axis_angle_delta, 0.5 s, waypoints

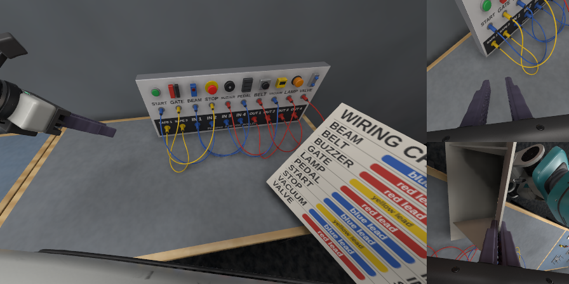R 308 -377 264, -13 51 -85, -52 69 50, 3. L 402 322 225, 50 -21 -84, -38 -92 0, 30. Base. Head 6 50. Camera 147 8 507, 65 7 -76, 10 -99 0

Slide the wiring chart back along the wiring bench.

right position: 2.5 8.8 0.1; rotation: 0.00 0.00 1.00 34.5; gripper: 0.0
left position: 0.0 0.0 0.0
base: 0.0 0.0 0.0
